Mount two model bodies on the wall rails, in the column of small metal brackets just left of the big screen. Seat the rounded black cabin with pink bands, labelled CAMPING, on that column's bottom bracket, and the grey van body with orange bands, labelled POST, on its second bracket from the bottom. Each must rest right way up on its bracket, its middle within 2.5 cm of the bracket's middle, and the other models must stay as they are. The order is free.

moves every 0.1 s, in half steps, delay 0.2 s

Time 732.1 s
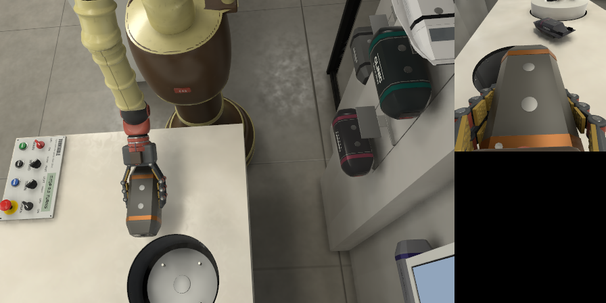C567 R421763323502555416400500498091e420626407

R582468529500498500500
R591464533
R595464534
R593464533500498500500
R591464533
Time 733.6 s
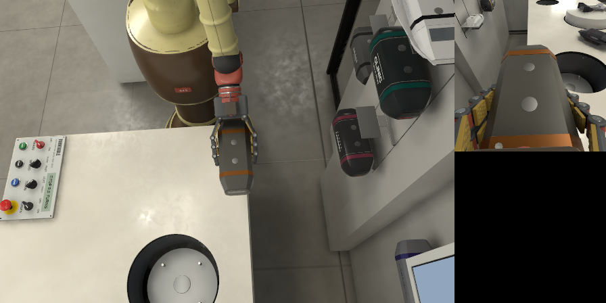C567 R494738347503555416400500496091e465604434

R593464531
R593464531500498498500
R593462531500496498500
R591462531
R591464533
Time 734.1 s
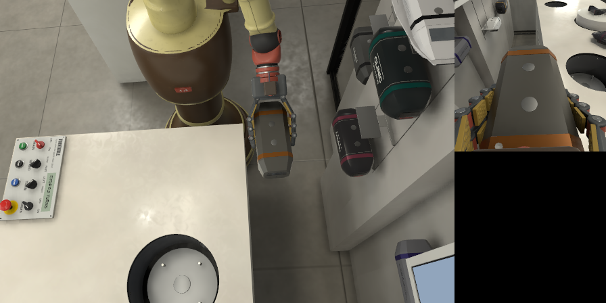C567 R523728357504555417400500495091e477599446

R593464531
R594466529
R590468526
R585472523
R572482516
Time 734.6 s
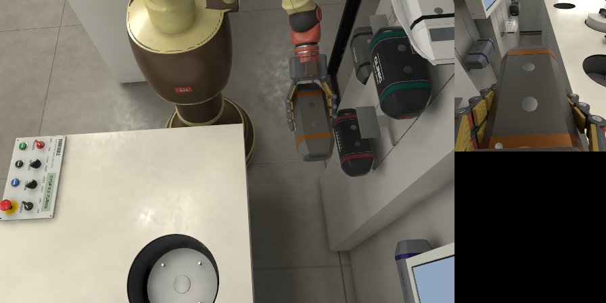C567 R549719365504555417400500494091e487598452

R557488511
R539492507498498500500
R526494504
R510494502
R502494502500498498500
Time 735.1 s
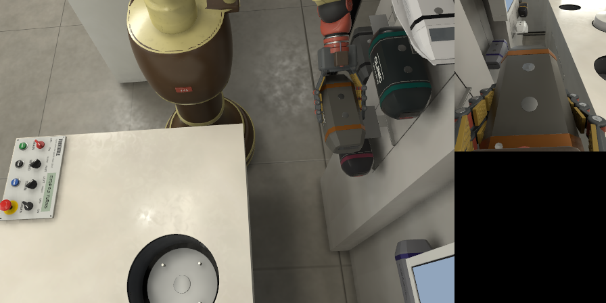C567 R563718367505555416400499494091e493601453

hold
hold
hold
hold
R495494503
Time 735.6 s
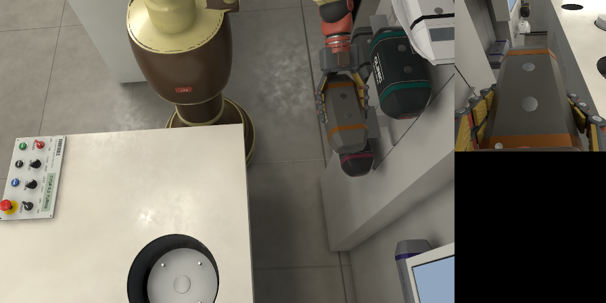C567 R564717367506555417400500493091e494601453

hold
hold
hold
hold
R508496502
R522496503
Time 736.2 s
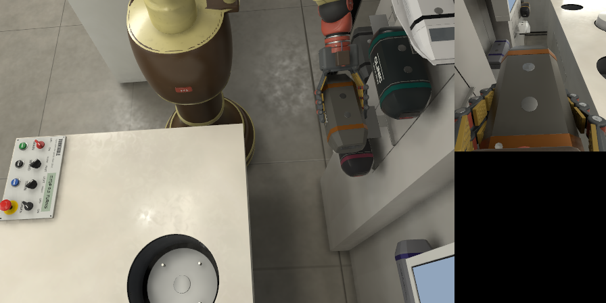C567 R564717367506555417400500493091e493601453

R538498504
R550500505
R552498506
R546496506
R532496505
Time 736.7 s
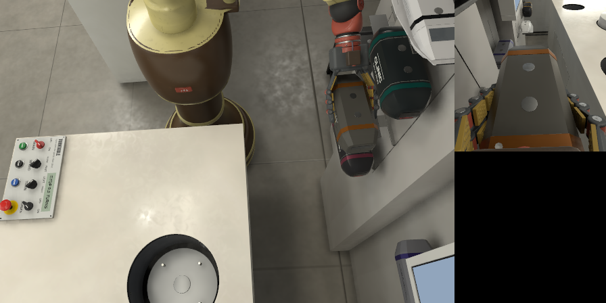C567 R574718367505555417400500493091e500605453

R521498505
R514500503
R508506502
R503508503
R501508504
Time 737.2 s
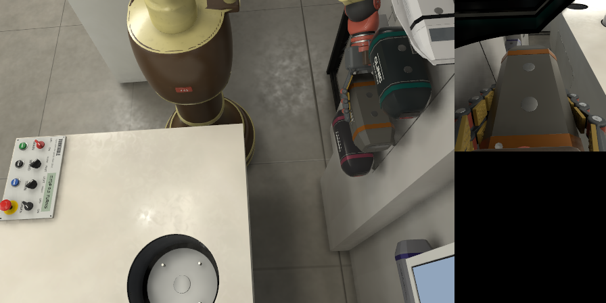C567 R581719368506555417400500493091e505608452

hold
hold
hold
R498500502500500500514
R498500502500500500510
hold
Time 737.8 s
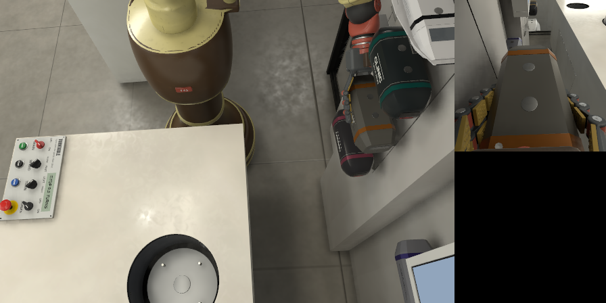C567 R582721368506555416400500493091e505609452

hold
hold
hold
R495492503
R496488509
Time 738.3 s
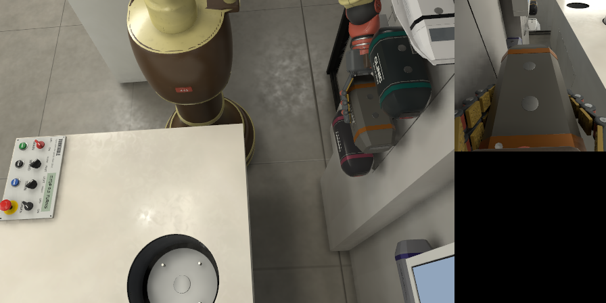C567 R582721368506555417400500493101e506609452

R496484518
R495474530
R496464538
R493458548
R492454554
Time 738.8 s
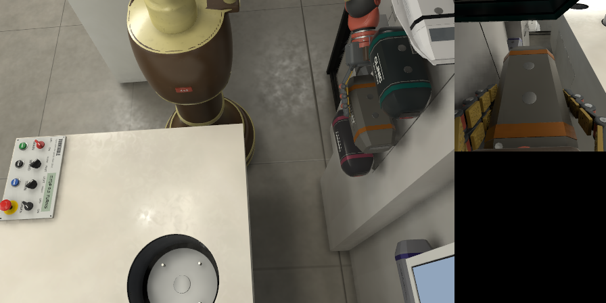C567 R582716373506555416400500493101e503605456

R494452554
R492454554
R485458550
R471460545
R444470529
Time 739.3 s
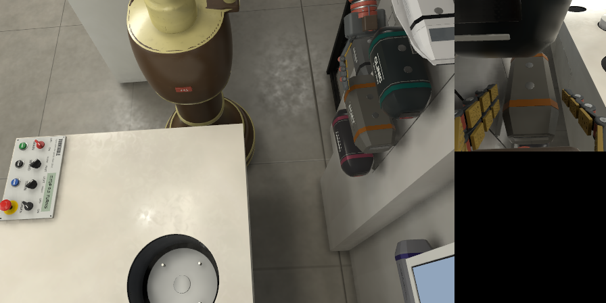C567 R580705388506555416400500492101e496598464

R415482512500502500531
R397488503
R393490503
R399490504
R409490504
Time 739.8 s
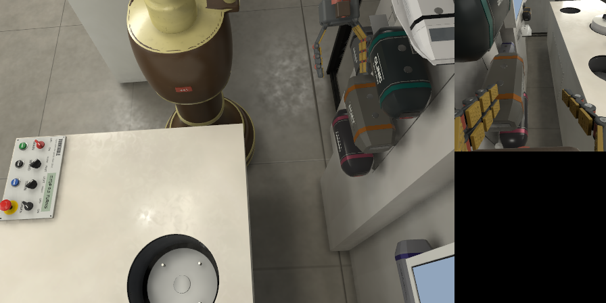C567 R558700391507555416400501493104e478589467

R420492502
R430494503
R444494504
R454492502
R467494501
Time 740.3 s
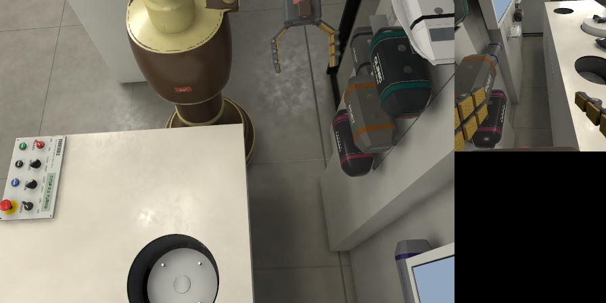C567 R537699392507555416400501493132e463584470

R477496501
R489496504
R495496503
hold
hold
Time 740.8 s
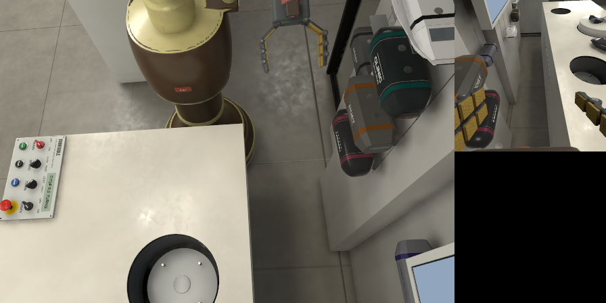C567 R533699392506555416400500493132e460583470

hold
hold
hold
hold
hold
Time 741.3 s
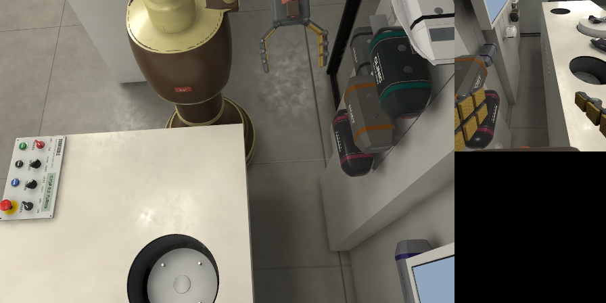C567 R533698392506555416400500493132e460583470

hold
hold
hold
hold
hold
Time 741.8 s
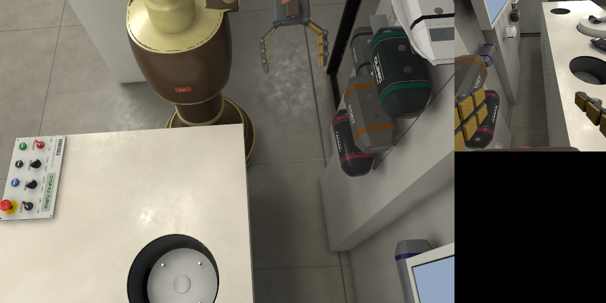C567 R533699392506555416400500493132e460583470

done
